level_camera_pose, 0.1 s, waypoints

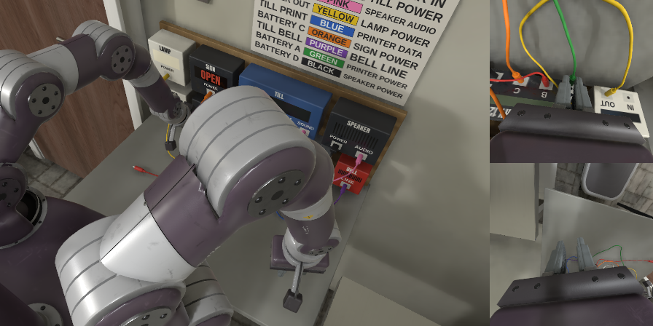R 131 689 293, 1 99 14, -100 0 6, 24. L -102 833 807, 26 84 48, -88 0 48, 11. Base. Camera 896, 5 78 63, 100 -6 0
R533672323501599514400500506024 L474708452526584548412500548011 B500500500

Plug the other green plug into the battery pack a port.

R533672323501599514400500507024 L475708452526584548412500548000 B501500500
